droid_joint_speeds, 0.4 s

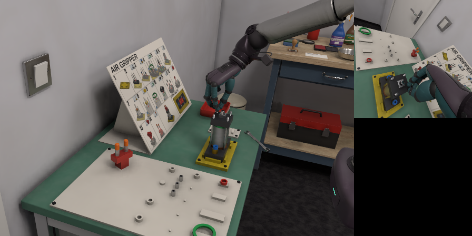R joints 19 16 -3 102 44 52 -89, 513 -62 153, 0 0 -100, 75 66 0, 0, tips 14 39 124, 24 53 125, 6 54 125, -10 43 56, -22 42 51. Torso joints 634. Base. Camera 344 881 588, 27 -85 -46, -94 -33 6

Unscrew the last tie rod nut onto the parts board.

[0.08, 0.58, 0.29, -0.85, -0.59, 1.23, -1.18, 1.00, 0.000, 0.000, 0.000, 0.000, 0.000, 0.000, 0.000, 0.000, 0.000, 0.000, 0.000, 0.000, 0.000, 0.000, 0.000, 0.000, 0.000, 0.000, 0.000]
